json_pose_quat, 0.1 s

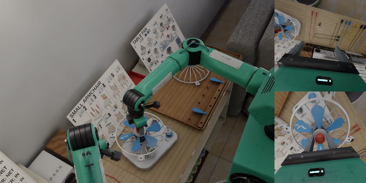R 572 22 211, -1 0 -100, -78 63 1, 44. L 537 335 428, 0 0 -100, 0 100 0, 110. Base. Camera 140 598 1322, 37 -53 -76, -87 -47 -10
{"right": {"position": [0.572, 0.022, 0.211], "rotation": [0.003, 0.431, -0.902, -0.002], "gripper": 0.044}, "left": {"position": [0.537, 0.335, 0.428], "rotation": [0.001, 0.000, -1.000, 0.001], "gripper": 0.110}, "base": [0.000, 0.000, 0.000]}

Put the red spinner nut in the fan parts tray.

{"right": {"position": [0.572, 0.021, 0.211], "rotation": [-0.001, 0.275, -0.961, 0.000]}}
